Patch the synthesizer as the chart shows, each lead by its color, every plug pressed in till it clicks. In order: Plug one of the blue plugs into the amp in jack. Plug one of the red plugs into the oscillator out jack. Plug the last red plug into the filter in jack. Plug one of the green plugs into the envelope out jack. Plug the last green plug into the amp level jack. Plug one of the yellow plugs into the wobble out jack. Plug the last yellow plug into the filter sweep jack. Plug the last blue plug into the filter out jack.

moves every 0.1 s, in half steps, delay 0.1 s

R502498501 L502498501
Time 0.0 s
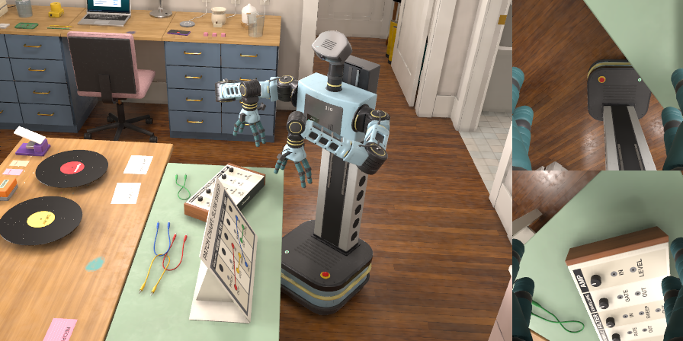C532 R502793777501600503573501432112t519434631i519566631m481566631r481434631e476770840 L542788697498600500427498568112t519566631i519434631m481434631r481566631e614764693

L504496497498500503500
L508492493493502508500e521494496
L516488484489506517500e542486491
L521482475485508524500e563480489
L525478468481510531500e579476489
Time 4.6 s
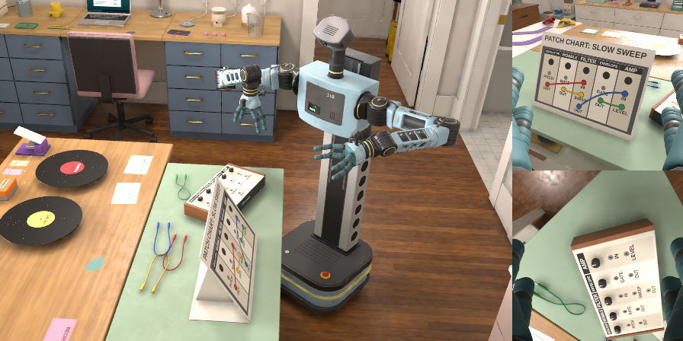C532 R503774777502600503573501432112t519434631i519566631m481566631r481434631e476753840 L566743658406514468467499594112t519566631i519434631m481434631r481566631e684744716

R501438503e500438500 L499438502e498438499
R501442503e500442500 L501440503e498442499
R501446503e500448500 L501446503e498446499
R501448503e500450500 L501444503e498448499
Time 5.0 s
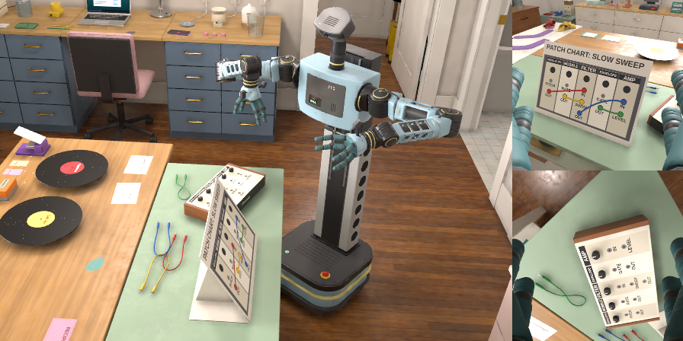C532 R503765777501600503573501432112t519434631i519566631m481566631r481434631e476744840 L566734658406514468467499594112t519566631i519434631m481434631r481566631e684735716

R501450503e500450500 L501448503e498450499
R501452503e500452500 L501450503e499452497
R501452503e500452500 L501452503e498450499
R501458503e501454503 L501456503e498452499
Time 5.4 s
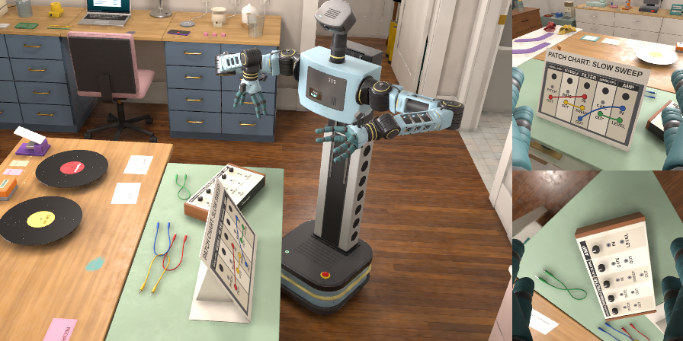C532 R503758777502600503573501432112t519434631i519566631m481566631r481434631e476736840 L566727658406514468467499594112t519566631i519434631m481434631r481566631e684728716

R501468503e501462503 L500468504e498458499
hold
hold
L501496503
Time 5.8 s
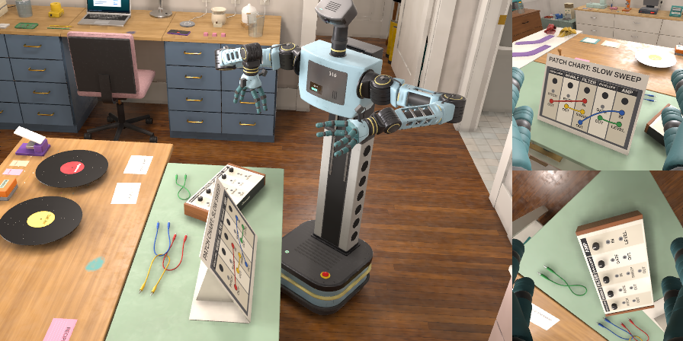C532 R503754777501600503573501432112t519434631i519566631m481566631r481434631e476732840 L566723658406514468467499594112t519566631i519434631m481434631r481566631e684722716

hold
hold
B501500502
B503502510
B506504523
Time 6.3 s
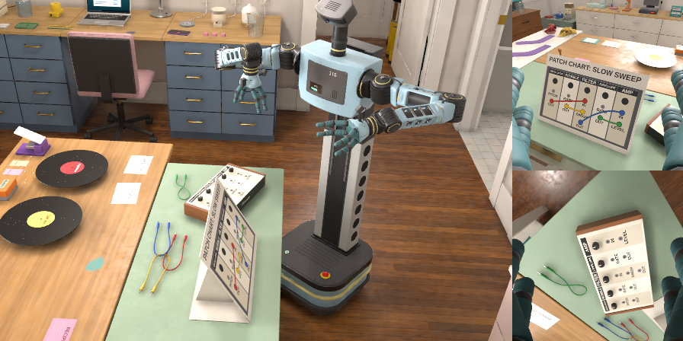C532 R503754776502600503574501432112t519434631i519566631m481566631r481434631e475732838 L567723657407514467466499594112t519566631i519434631m481434631r481566631e684722716

B509506537
B512508549
B514510559
B517512568
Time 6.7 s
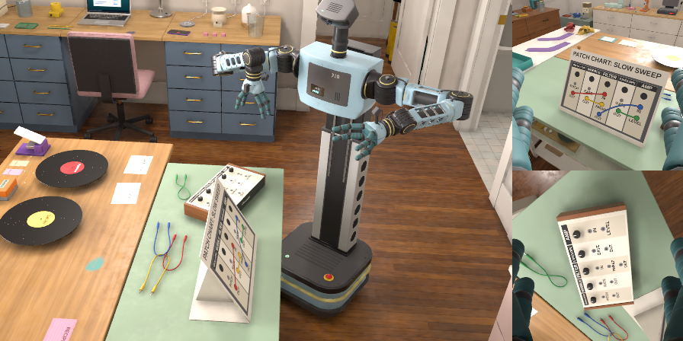C532 R508754758501600503582501442112t519434631i519566631m481566631r481434631e472732817 L587723649412514455454499589112t519566631i519434631m481434631r481566631e695722722

B518513575
B519514579
B520515581
B520515581
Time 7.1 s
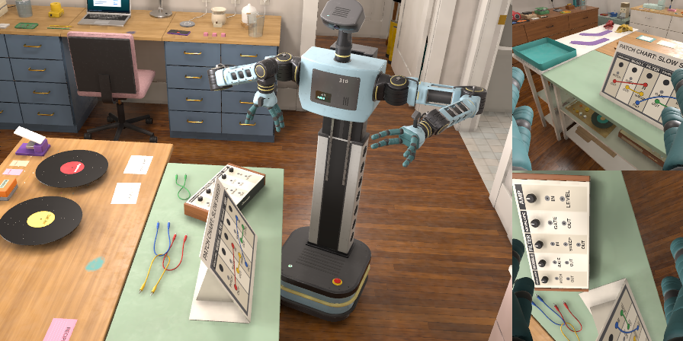C532 R524754726500600503593501464112t519434631i519566631m481566631r481434631e474732779 L627723640426514434434499575112t519566631i519434631m481434631r481566631e712722736

B519514578
B518513573
B516511566
B514510557
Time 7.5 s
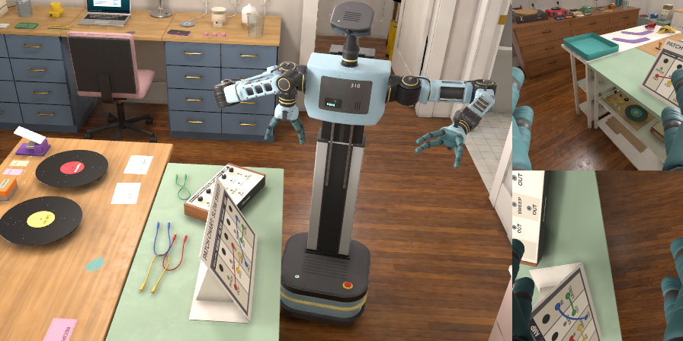C532 R540754705499600504598501482112t519434631i519566631m481566631r481434631e483732744 L658723640439514422421499562112t519566631i519434631m481434631r481566631e725722753

B511508546
B509506534
B505503521
hold
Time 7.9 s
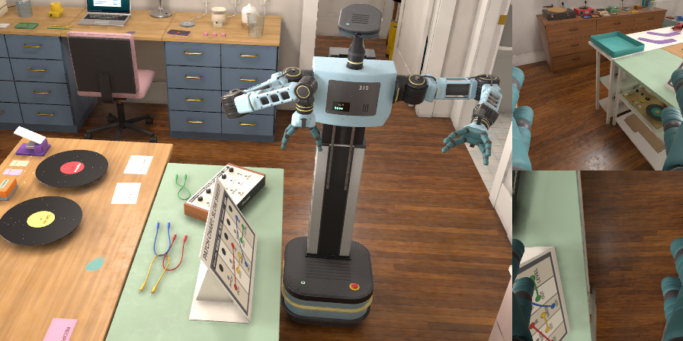C532 R552754695499600503600501493112t519434631i519566631m481566631r481434631e490732728 L676723642447514416415499553112t519566631i519434631m481434631r481566631e730722762

hold
hold
hold
hold
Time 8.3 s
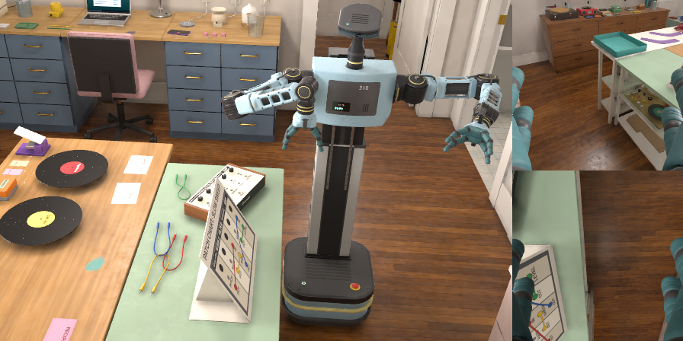C532 R551754696499600503600501492112t519434631i519566631m481566631r481434631e490732728 L675723643447514416415499553112t519566631i519434631m481434631r481566631e730722762

hold
hold
hold
hold
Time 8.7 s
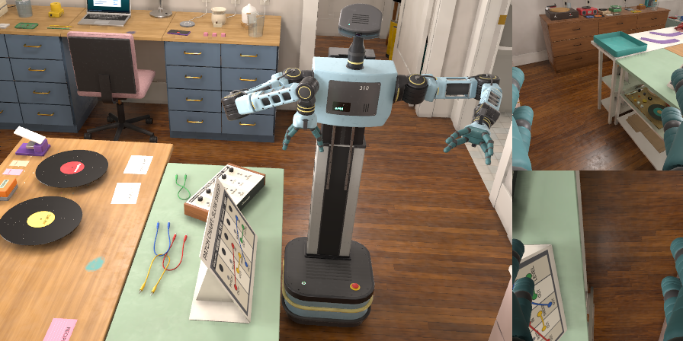C532 R551754695499600503600501493112t519434631i519566631m481566631r481434631e490732728 L675723643447514416415499553112t519566631i519434631m481434631r481566631e730722762

hold
hold
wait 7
B502500499
B508501497
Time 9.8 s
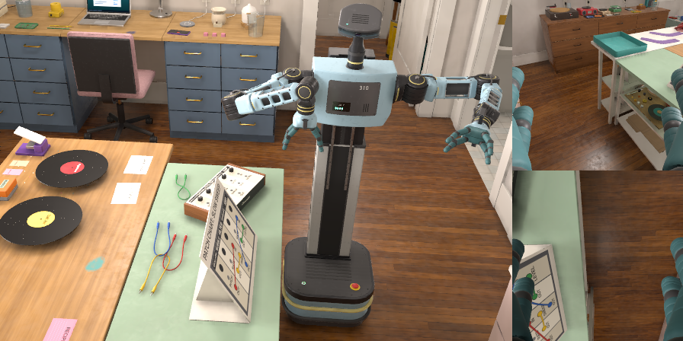C532 R551754695499600503600501492112t519434631i519566631m481566631r481434631e490732728 L675723643447514416415499553112t519566631i519434631m481434631r481566631e730722762

B515502493
B522502490
B529502487
B536503485
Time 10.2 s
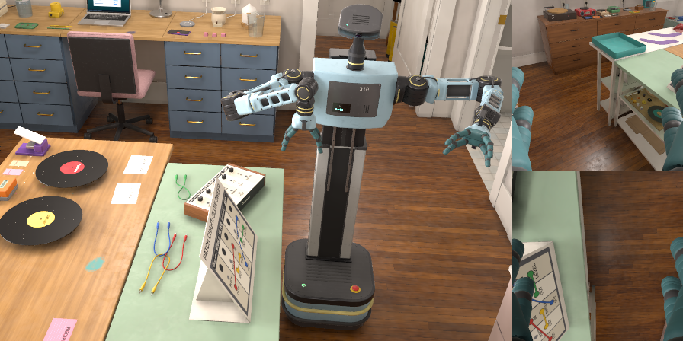C532 R549754690499600503600501490112t519434631i519566631m481566631r481434631e489732722 L672723635446514417416499555112t519566631i519434631m481434631r481566631e730722750

B543504481
B548504479
B552504477
B556505476
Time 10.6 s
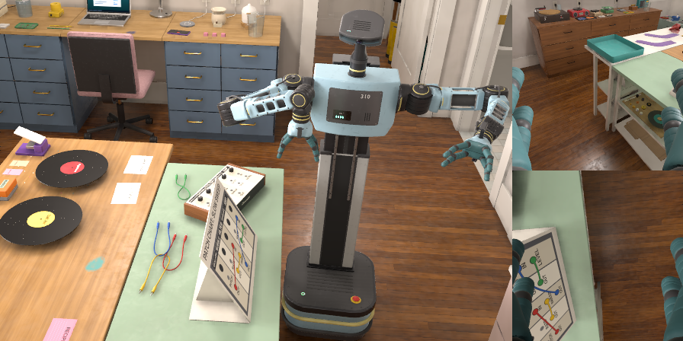C532 R545754675499600503599501485112t519434631i519566631m481566631r481434631e486732710 L664723613441514420419499559112t519566631i519434631m481434631r481566631e728722723

B559505474
B561505473
B563505472
B564505472
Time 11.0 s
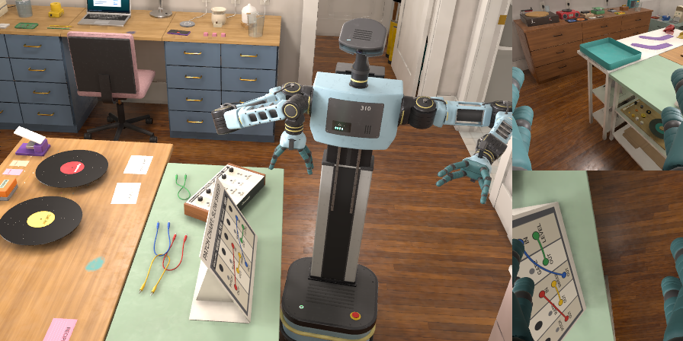C532 R537754655500600503597501478112t519434631i519566631m481566631r481434631e480732694 L651723584435514425424499565112t519566631i519434631m481434631r481566631e723722689

B563505472
B561504473
B559504474
B557504475
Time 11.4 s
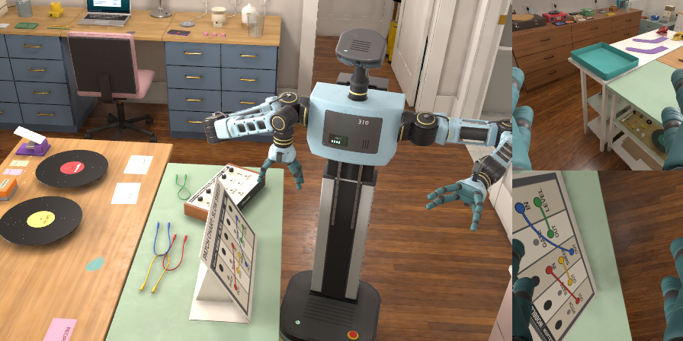C532 R527754635500600504595501470112t519434631i519566631m481566631r481434631e474732679 L635723555430514430429499571112t519566631i519434631m481434631r481566631e715722655

B553505477
B548504479
B542504481
B536503484
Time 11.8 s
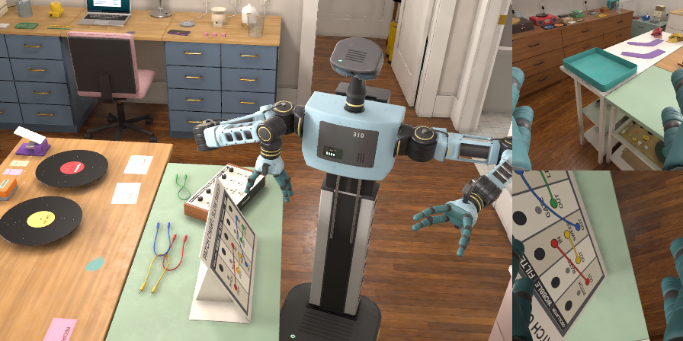C532 R517754619500600504593501464112t519434631i519566631m481566631r481434631e467732667 L620723532425514435434499575112t519566631i519434631m481434631r481566631e707722629

B529503487
B523502490
B516502493
B508501496
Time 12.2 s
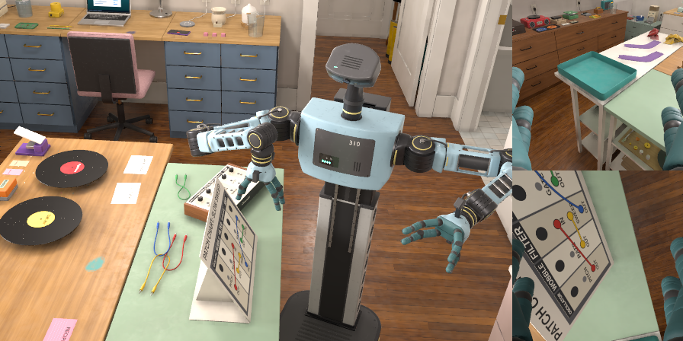C532 R511754611500600503592501461112t519434631i519566631m481566631r481434631e464732661 L612723521423514438437499578112t519566631i519434631m481434631r481566631e702722616

hold
hold
hold
hold
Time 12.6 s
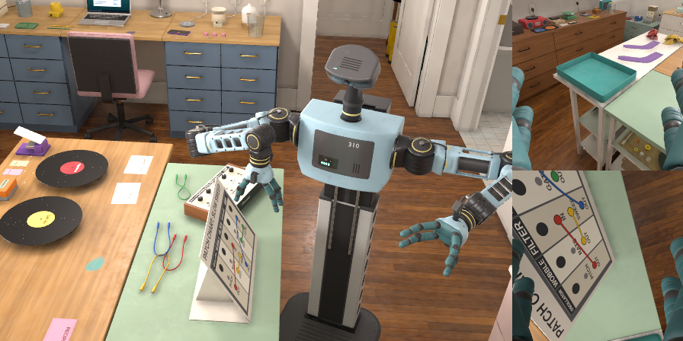C532 R511754611500600503592501460112t519434631i519566631m481566631r481434631e464732661 L611722520423514438437499578112t519566631i519434631m481434631r481566631e702722615

hold
R480498498496504503500t500507500i500493500m500493500r500507500e492490518
R461496501491508504500t500512500i500488500m500488500r500512500e487478541
R433492502484514507500t500511500i500489500m500489500r500511500e479466571 Le500500500
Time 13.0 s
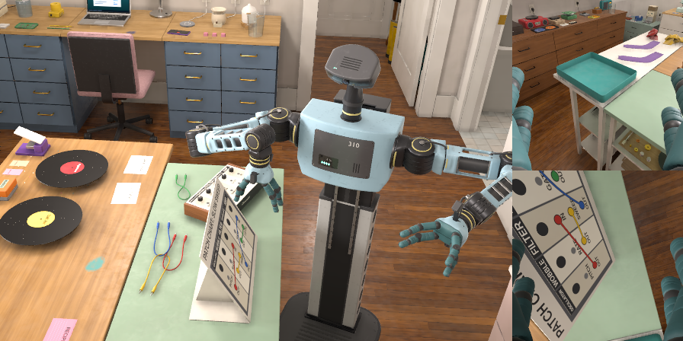C532 R510754610500600503591501460107t519439632i519562632m481562632r481438632e463730663 L611723520423514438437499578112t519566631i519434631m481434631r481566631e702723614

R409492500479520509500t500511499i500489499m500489499r500511499e479462591
R392492502474524511500t500511499i500489499m500489499r500511499
R386492503473526512500t500511494i500489496m500489496r500511496
R386494508473526512500t500514486i500488488m500488488r500512488
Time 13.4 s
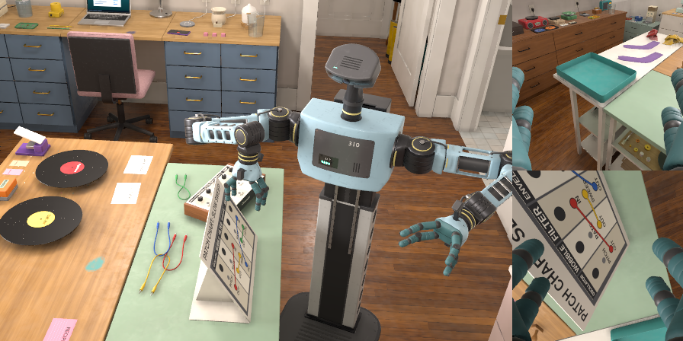C532 R497753609496600492587500450077t519454630i519548631m481548631r481452631e460726677 L611723520423514438437499578112t519566631i519434631m481434631r481566631e702722614

R389494511472526514500t500516483i500483482m500483482r500517482
R390496517472526514500t500513486i500486484m500486484r500514484
R394498522472524514500t500509491i500489489m500489489r500511489
R397498530472526514500t500508495i500491493m500491493r500509493
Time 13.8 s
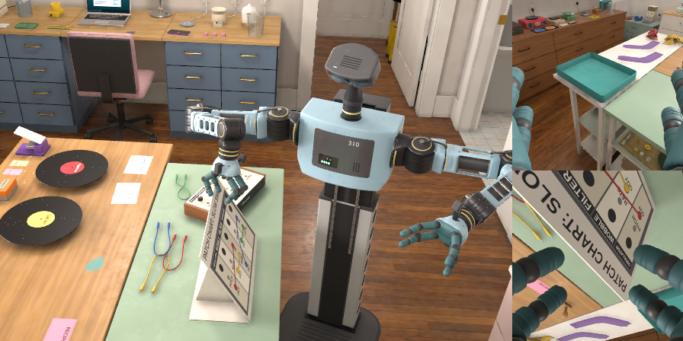C532 R479752610488597479579497439041t519472612i519530614m481530614r481470614e460725693 L611723520423514438437499578112t519566631i519434631m481434631r481566631e702722614

R400498536472524514500t500501500i500498499m500498499r500502499
R402498542478524515500t500505497i500491495m500491495r500509495e528492593
R404500545484520516500t500502500i500498499m500498499r500502499
R404504550491520516500i500497499m500497499r500503499
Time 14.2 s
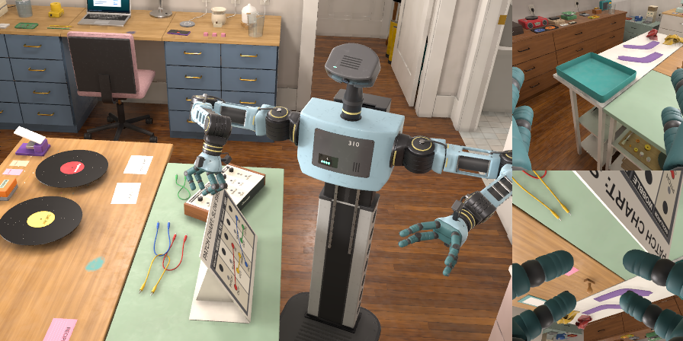C532 R462752616477592468571493430026t519479609i519521609m481521609r481479609e464723708 L611723520423514438437499578112t519566631i519434631m481434631r481566631e702722614

R403510551493518517500t500500501
R403516556496518516500e531492563
R404518559493518517500
R403520563493518517500
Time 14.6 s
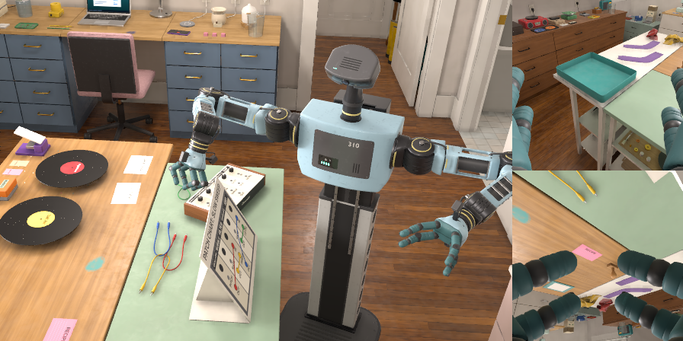C532 R448754622468589468565496424026t519479609i519521609m481521609r481479609e469722718 L611723520423514438437499578112t519566631i519434631m481434631r481566631e702723614

R405522564495518518500
R409526566496518516500
R413526566496518516500
R418528566497520514500e531494540
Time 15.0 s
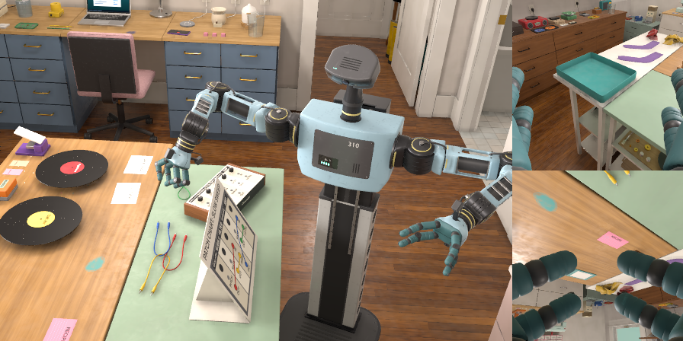C532 R433757631457585468558499419026t519479609i519521609m481521609r481479609e475720726 L611723520423514438437499578112t519566631i519434631m481434631r481566631e702723614

R424530568496520511500
R431532571498520508500
R438536575498520503500
R448540581499520502500
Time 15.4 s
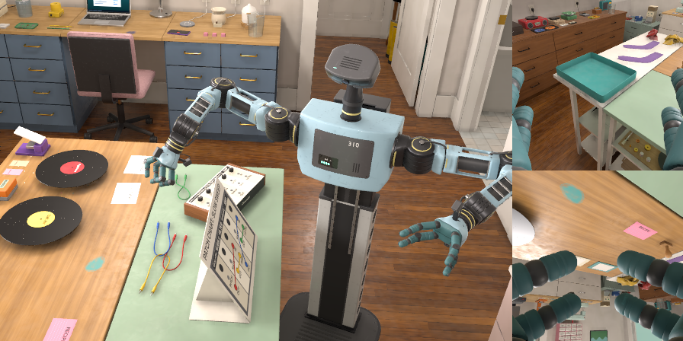C532 R421762641450582471550500413026t519479609i519521609m481521609r481479609e479719731 L610723520423514438437499578112t519566631i519434631m481434631r481566631e702722614

R454546587500522500500
R463550592503522499500
R470556595503522499500
R475558598502520497500e534506530
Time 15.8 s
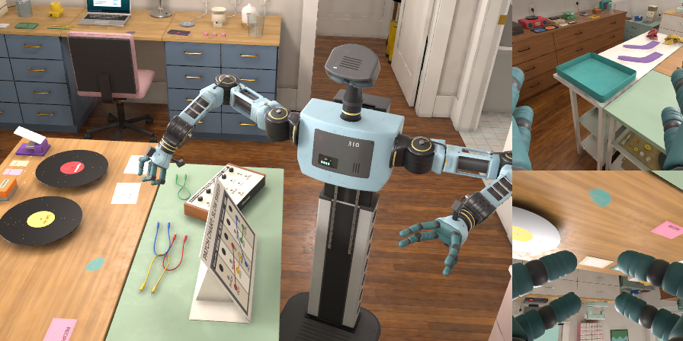C532 R414769654447582477540500408026t519479609i519521609m481521609r481479609e483717735 L610723520423514438437499578112t519566631i519434631m481434631r481566631e702722614

R481560599501520498500
R488554587501518498500
R492544573501514498500
R495528545501510498500
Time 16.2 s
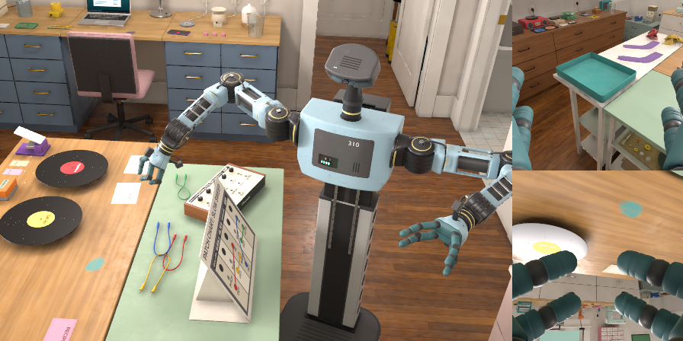C532 R410778669446582483530500405026t519479609i519521609m481521609r481479609e488718739 L610723520423514438437499578112t519566631i519434631m481434631r481566631e702722614

R497514526
hold
hold
hold
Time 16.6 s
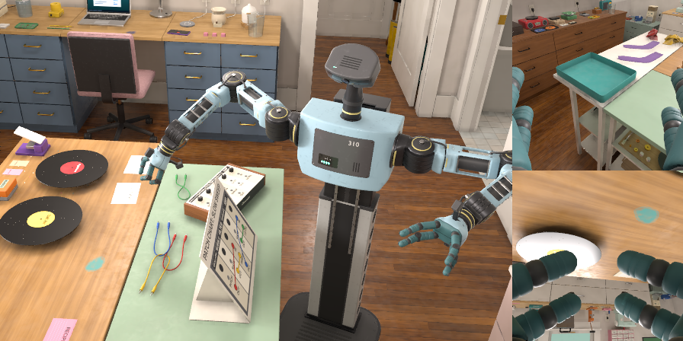C532 R410780673446583485527500404026t519479609i519521609m481521609r481479609e489718740 L610723520423514438437499578112t519566631i519434631m481434631r481566631e702722614

hold
hold
R502498501
R503498502
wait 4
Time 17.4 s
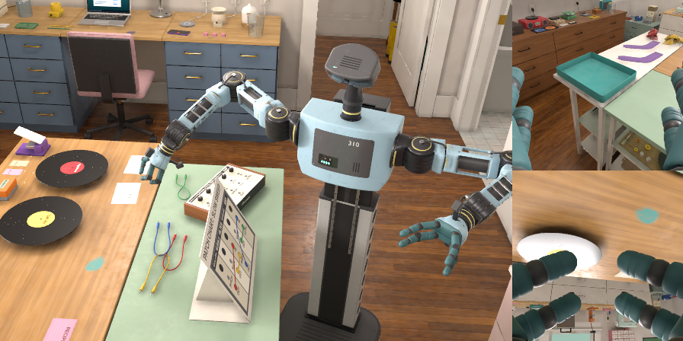C532 R410780673446583485527501404026t519479609i519521609m481521609r481479609e489718740 L611723520423514438437499578112t519566631i519434631m481434631r481566631e702722614

hold
R504502497497500496500
R509508491494498494500
R520514481489496487500
R527520472483494481500
R536524460475492475500
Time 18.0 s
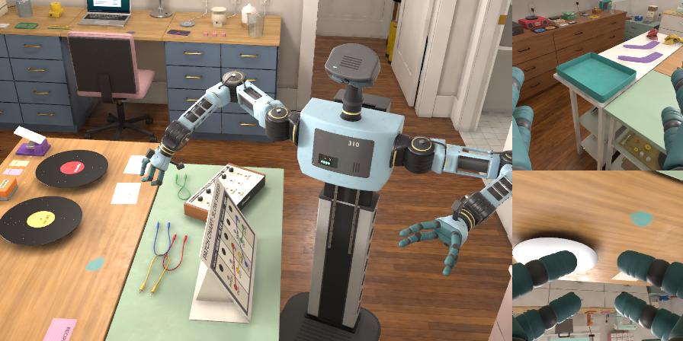C532 R412782671451585481528495404026t519479609i519521609m481521609r481479609e489718740 L611723520423514438437499578112t519566631i519434631m481434631r481566631e702722614

R543526451466492470500e497504498
R548524442459492466500e497500498
R548516433451494464500e494498494
R545506427444500465500e494500494
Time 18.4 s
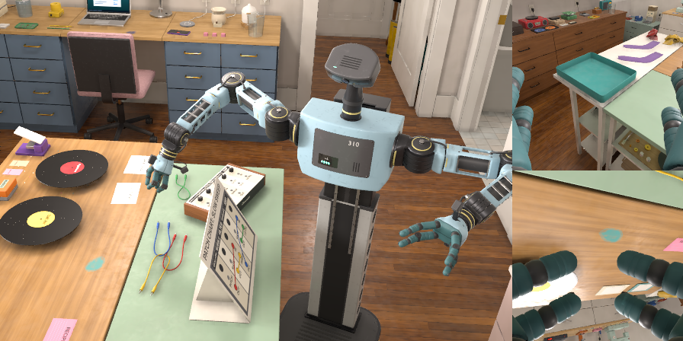C532 R419786662466586463529472408025t519479609i519521609m481521609r481479609e488718739 L610723520423514438437499578112t519566631i519434631m481434631r481566631e702722614

R537496425438506463500e492502493
R525482427433514465500e493502496
R504474436429524467500e493502496
R481466448428536469500e493504496
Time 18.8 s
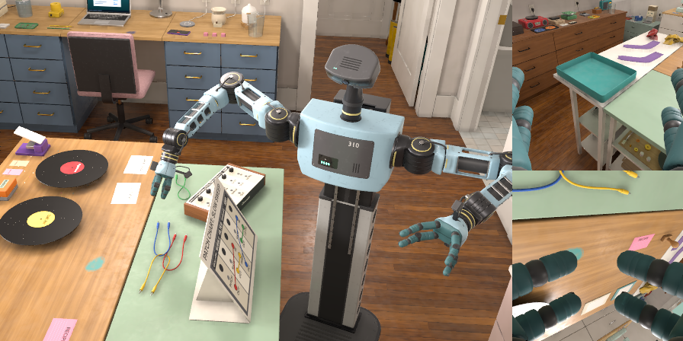C532 R424785650478575437517440422025t519479609i519521609m481521609r481479609e487718738 L611723520423514438437499578112t519566631i519434631m481434631r481566631e702722614

R458466465430548473500e492504493
R435472489437560474500e492506493
R416484515444572473500e492504493
R404504545454582472500
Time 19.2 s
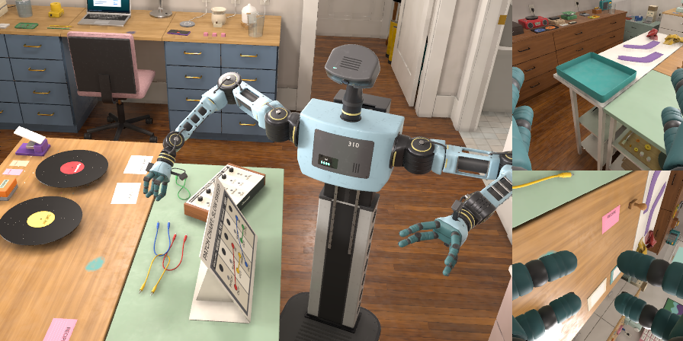C532 R416780645469554422488416447025t519479609i519521609m481521609r481479609e486719737 L611723520423514438437499578112t519566631i519434631m481434631r481566631e702723614

R401528576466590470500
R408554600478596465500e493504496
R424578620491596458500e490500492
R450602635503594449500e490498492
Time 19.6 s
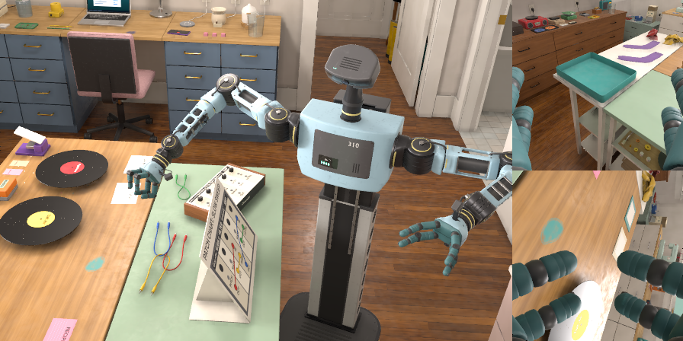C532 R401785658443550435454415475025t519479609i519521609m481521609r481479609e485720736 L610723520423514438437499578112t519566631i519434631m481434631r481566631e702723614

R477620657516590442500e492498493
R497624695532584442500e497494496
R513616740550574443500e505488503
R532598772560562442500e510482506
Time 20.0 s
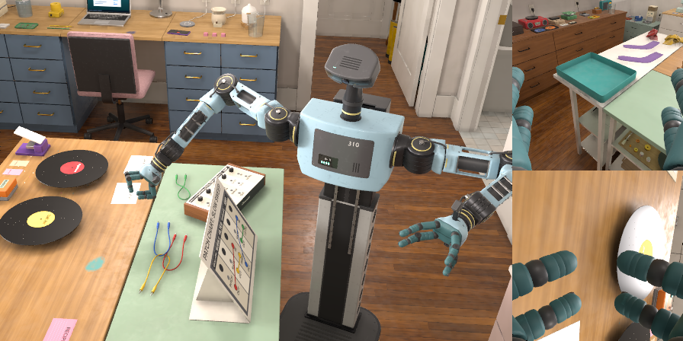C532 R398806691440576475422437494025t519479609i519521609m481521609r481479609e484719736 L610723520423514438437499578112t519566631i519434631m481434631r481566631e702723614

R557574772560550437500e514478508
R579550750550540434500
R592530713537530434500
R597512675523522437500e511478504
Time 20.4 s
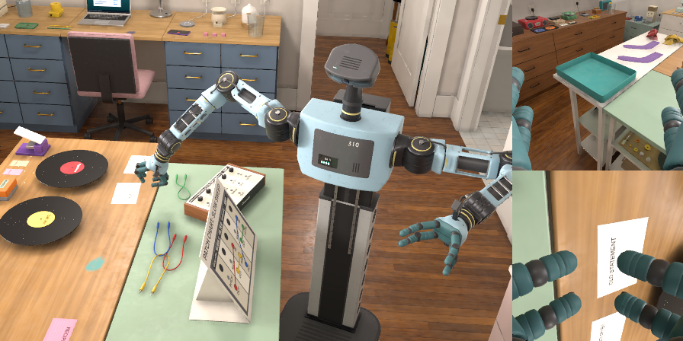C532 R408814726463593505407463498025t519479609i519521609m481521609r481479609e487716737 L610723520423514438437499578112t519566631i519434631m481434631r481566631e702722614

R594500636510516444500e510480503
R584490604502512451500e506480501
R571484578495510459500e504484500
R558482557491508467500e504486500
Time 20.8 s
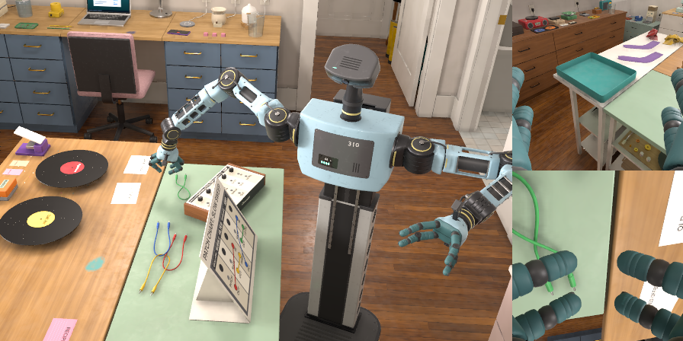C532 R421814744489599511401489505025t519479609i519521609m481521609r481479609e488713738 L611723520423514438437499578112t519566631i519434631m481434631r481566631e702722614

R543484538489504475500
R532486525491502484500e503492499
R519490515494502490500
R511494509
